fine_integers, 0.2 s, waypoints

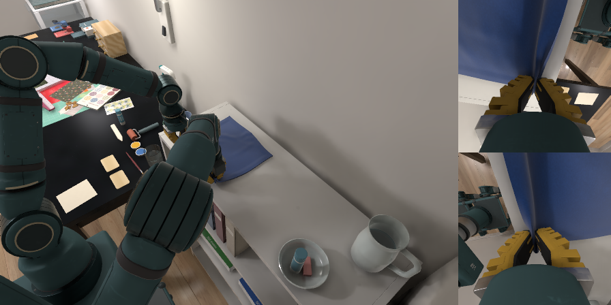R 505 86 29, 5 0 -100, 100 -2 5, 2. L 509 282 29, 6 0 -100, -100 2 -6, 2. Camera 250 -358 689, 39 55 -74, 80 -60 -2
50476,8604,2880,22110,21771,562,218,50898,28166,2932,-21744,22098,-588,161

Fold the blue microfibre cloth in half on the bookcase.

47238,8570,3480,22111,21787,562,262,47661,28132,3532,-21749,22101,-580,218
